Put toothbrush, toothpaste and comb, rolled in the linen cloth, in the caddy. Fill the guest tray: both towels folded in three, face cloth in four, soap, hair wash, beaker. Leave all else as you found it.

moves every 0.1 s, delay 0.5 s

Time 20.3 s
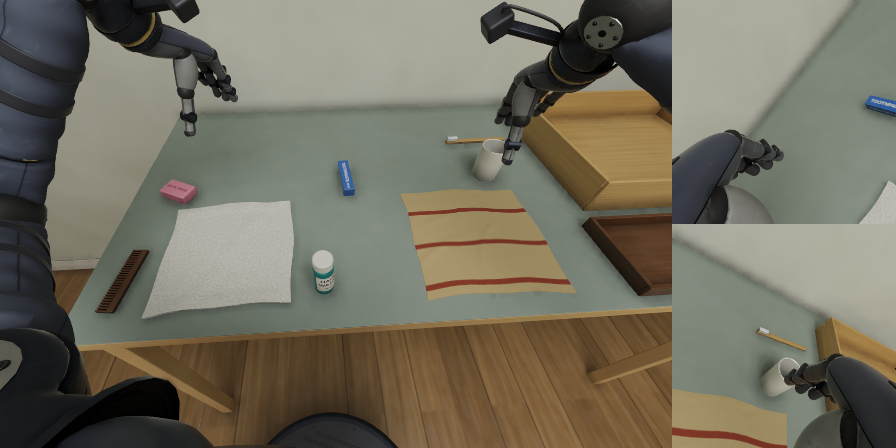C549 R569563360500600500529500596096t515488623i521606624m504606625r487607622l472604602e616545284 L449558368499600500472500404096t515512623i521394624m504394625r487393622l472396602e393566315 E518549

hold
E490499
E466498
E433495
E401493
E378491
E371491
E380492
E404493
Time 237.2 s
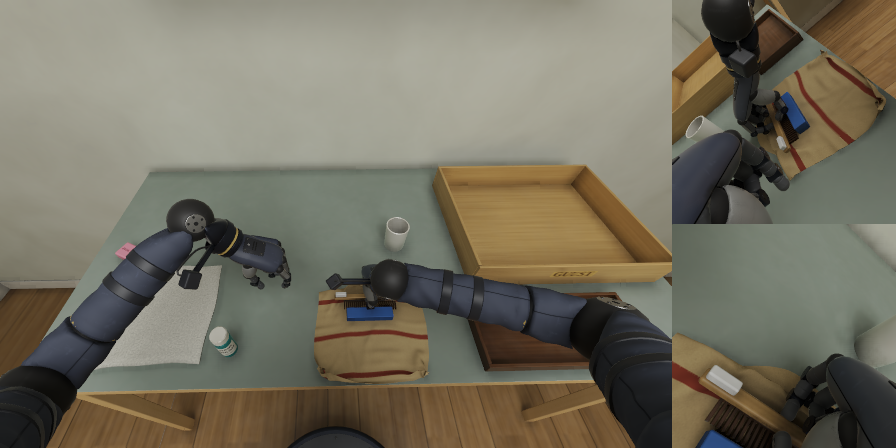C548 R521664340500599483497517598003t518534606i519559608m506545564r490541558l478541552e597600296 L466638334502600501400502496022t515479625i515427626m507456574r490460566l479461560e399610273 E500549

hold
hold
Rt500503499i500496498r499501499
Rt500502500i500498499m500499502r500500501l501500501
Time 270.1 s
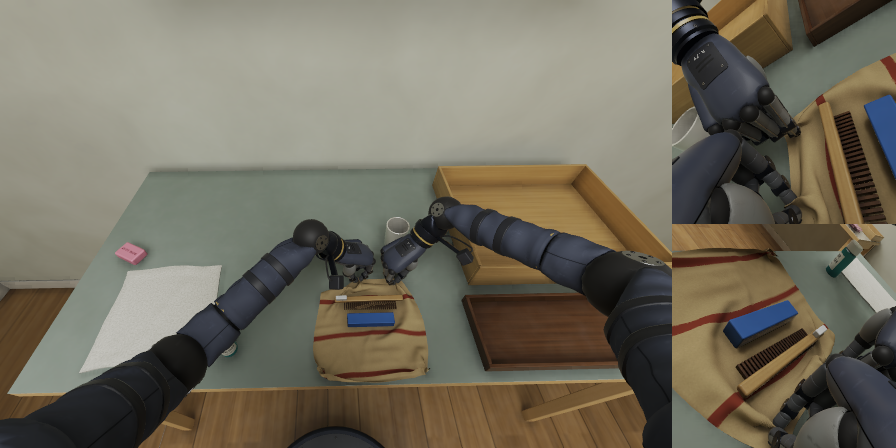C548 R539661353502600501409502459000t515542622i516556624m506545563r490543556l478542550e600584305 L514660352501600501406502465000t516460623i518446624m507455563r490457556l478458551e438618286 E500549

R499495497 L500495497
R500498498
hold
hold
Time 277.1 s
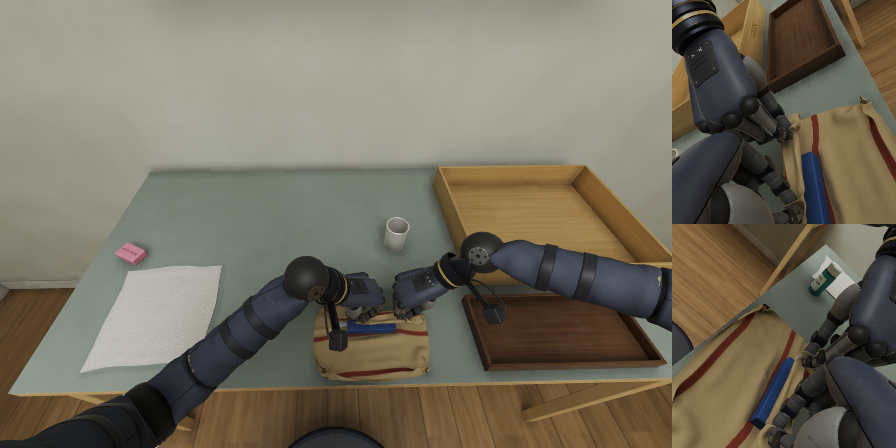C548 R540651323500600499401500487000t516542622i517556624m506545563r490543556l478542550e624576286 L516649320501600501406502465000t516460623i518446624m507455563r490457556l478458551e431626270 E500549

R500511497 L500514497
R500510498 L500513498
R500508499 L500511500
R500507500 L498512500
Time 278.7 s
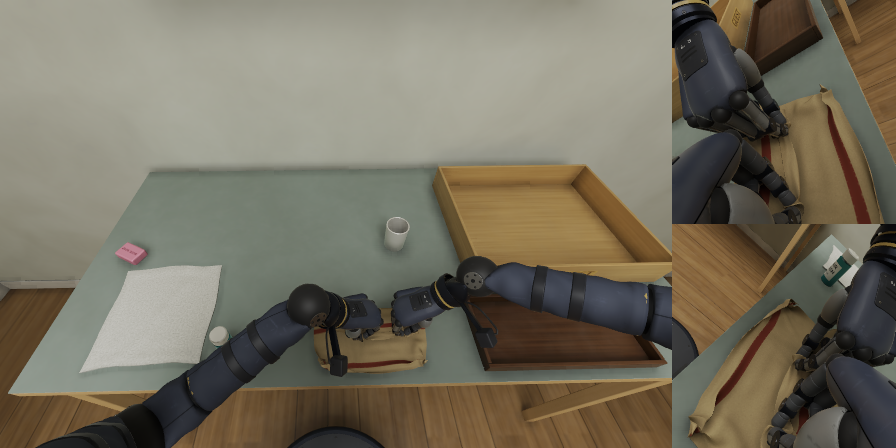C548 R540661319500600500401500490000t516542622i518555624m506545563r490543556l478542550e623579285 L516662316501600501406502465000t515461623i517446624m507455563r490457556l478458551e429628264 E500549

Rt499492502i499504501m500498510r500498506l500499505 Lt499506501i498494501m499501510r500501506l501502507
Rt499491501i499505501l500499504 Lt500506501i499493501r500501505
Rt500493501r500500503 Lt500506501i499494501m500500505r500501503l500500504
Rt500493500i499506500m500500502r500500502l500500502 Lt500507501i499493501r500500502
Rt500494500i499506500m500500502r500500502l500500502 Lt500506500i499494500r500500502
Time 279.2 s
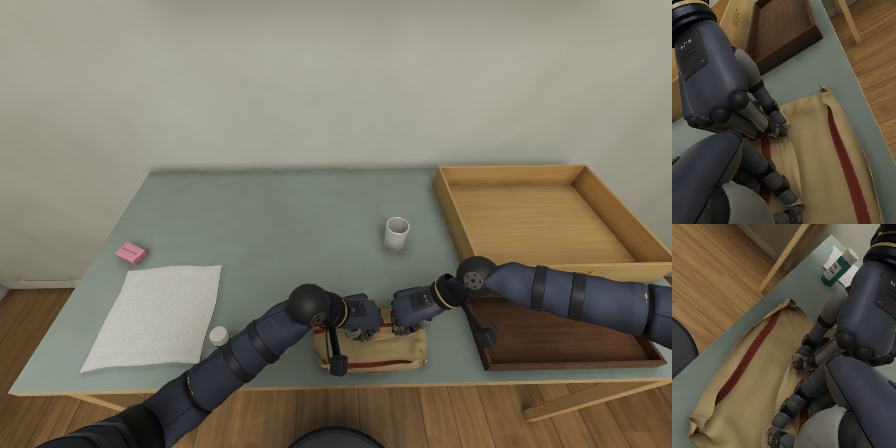C548 R540661319500600500401500490000t515541623i516556624m506545564r490543557l478541552e623579285 L516662316501600501406502465000t516461623i517446624m506456564r490458557l479459552e429628264 E500549

Rr500500502 Lt500505500l500500501
Rr500500502 Lr500500502
Ri500501500l501500501
Rr500499501 Lr500501501
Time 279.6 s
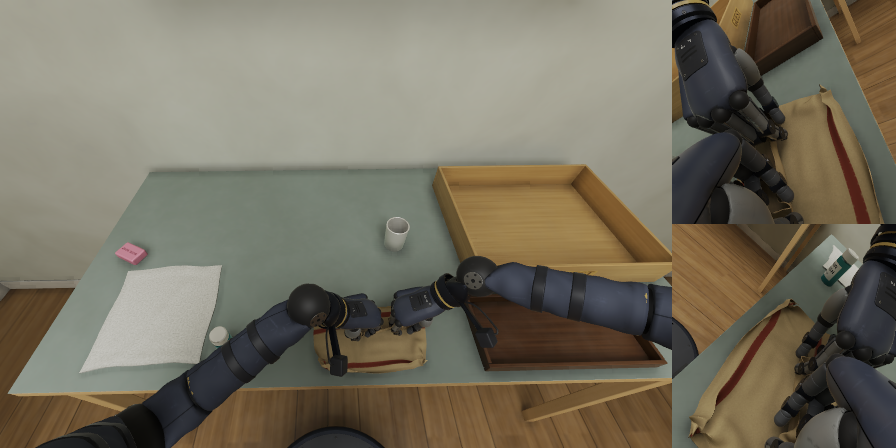C548 R540661319500600500401500490004t515533624i516561625m507543573r490541563l478540557e623579285 L516662316501600501406502465004t515467624i516439625m506456574r490459563l479461559e429628264 E500549

Rl501499501 Lr500501501
hold
hold
R500499499 L500498500
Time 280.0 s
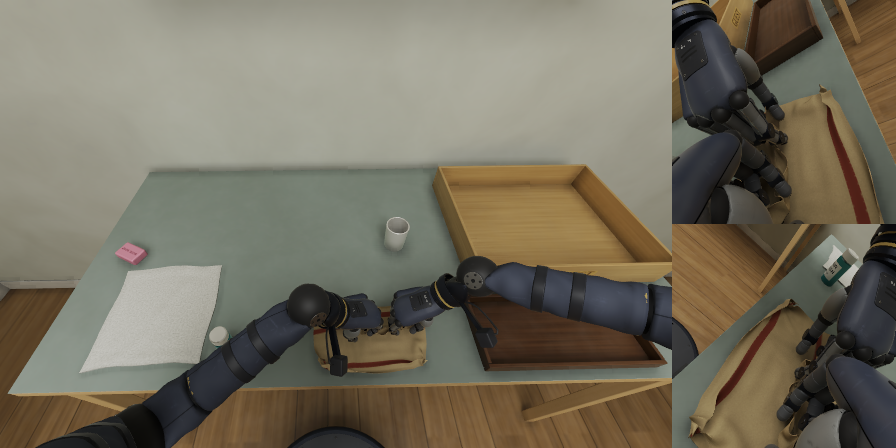C548 R540661319500600500401500490012t514528624i515566625m507543575r490541565l479540559e623579285 L516662316501600501406502465012t515473624i515434625m506456574r490459565l478461560e429628264 E500549

R500497499 L500497500
R501494499 L500494500
R501493499 L500492499
R501491498 L500491498
R502490496i500501500 L499490497i500499500
R502489495 L498489496500501500500
R502489495t501498500i500502500 L496489496500503500500t500502500i500497500
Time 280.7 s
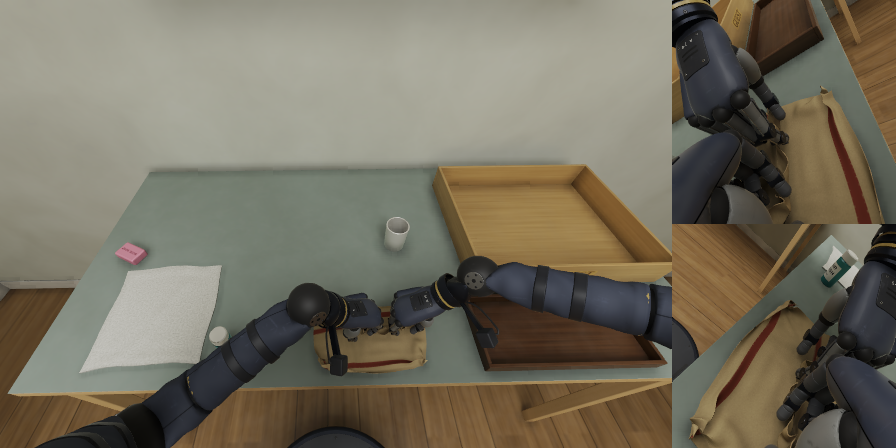C548 R540659319500600500401500489012t514527624i515566625m507543575r490540566l479539560e624579285 L516660316501600501406502465013t515473624i515434625m506456574r490460566l479461560e429628264 E500549

R504488494500501500500 L493489494500505500500
R506489493500503500500t501497500i500503500 L487489492500508500500t500503500i500497500
R507490490500503500500t500498500 L480488489500509500500e477492504
R508491488500503500500t500497500i500503500 L476489488500509500500t500502500i500498500
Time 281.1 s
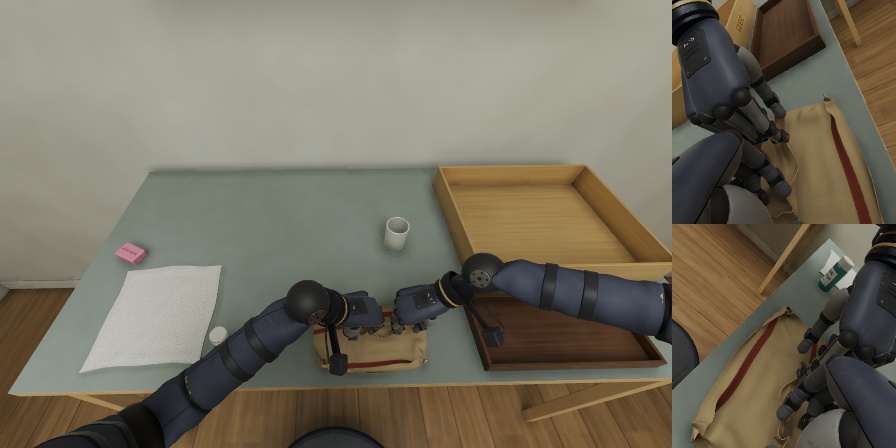C548 R541655318500600500401500490013t514527624i515566625m507543575r490540566l479539560e625577283 L516656315502600501406502466013t515473624i515434625m506456574r490460566l479461560e429627265 E500549

R509492488 L475491488499508500500
R510493489500502500500 L477493490499507500500t500502500i499498500
R508495492 L482495492500505500500
R506497494 L488497495500503500500
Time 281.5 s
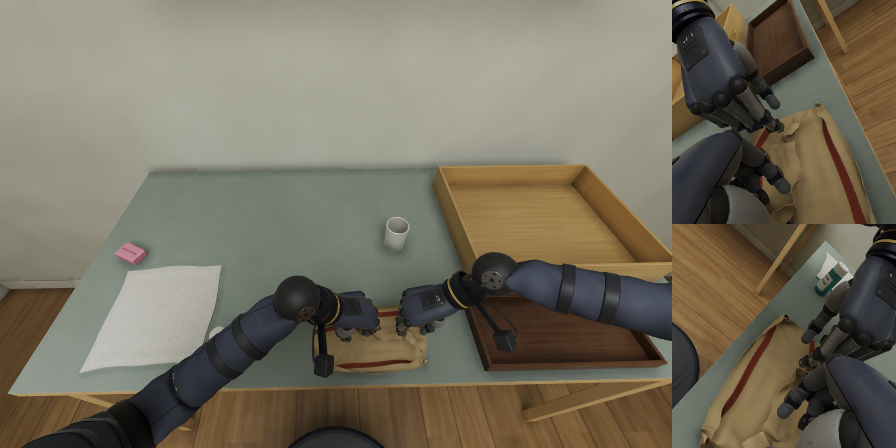C548 R543650314500600500400500493017t515525624i515569625m507543575r490540566l479539560e629573279 L510651311502600502403502476017t515476624i515431625m506456574r490460566l479461560e422625266 E500549

R503498497 L495498497
hold
L500500500
hold
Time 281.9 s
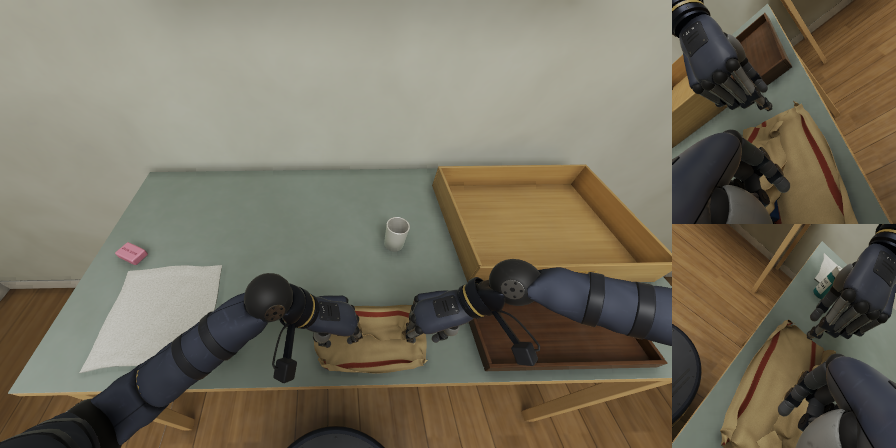C548 R548647310500600500400500496020t515523624i515571625m507543575r490540566l479539560e632570274 L501648307502600501401502486020t515477624i515429625m506456574r490460566l479461560e413622264 E500549

hold
R500503498 L498502498500502500500
R499506496500499500500 L496505496500504500500
R499508494500498500500 L494509494500505500500
R498510492500497500500i500501500 L492511493500507501500
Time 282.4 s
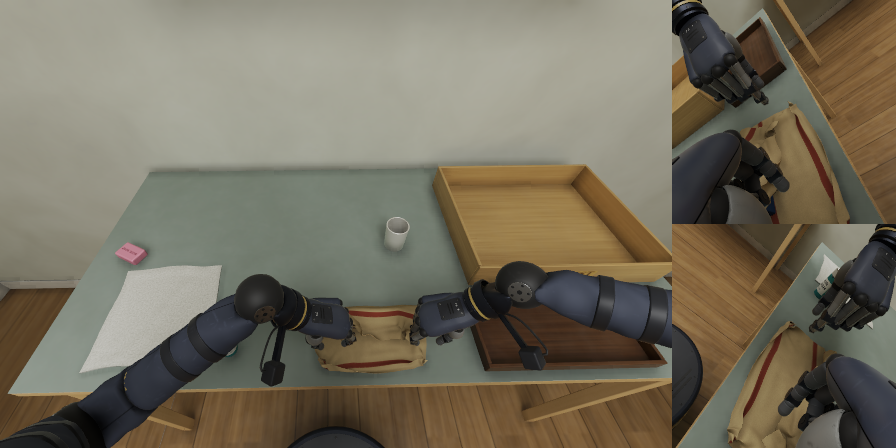C548 R548647309500600500400500496020t515523624i515571625m507543575r490540566l479539560e633569273 L499647306502600501401502487020t515478624i515429625m506456574r490460566l479461560e411622264 E500549

R498513490500496500500 L491513491500509501500
R498515490500495500500 L492514491500511500500
R499514492500495500500 L494515492499511500500
R499513495500496500500 L496514495499509500500
